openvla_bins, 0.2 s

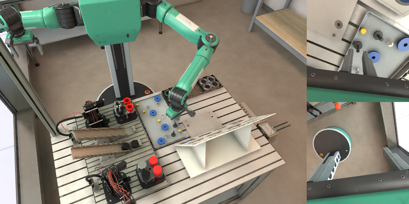R -633 -246 1173, 0 61 79, -98 17 -13, 110. L 124 99 1269, 2 61 79, -78 50 -37, 21. Base. Camera 1926, -1 -62 -78

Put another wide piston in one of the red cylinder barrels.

128 128 128 128 128 128 255 129 129 129 128 128 128 48 128 128 128
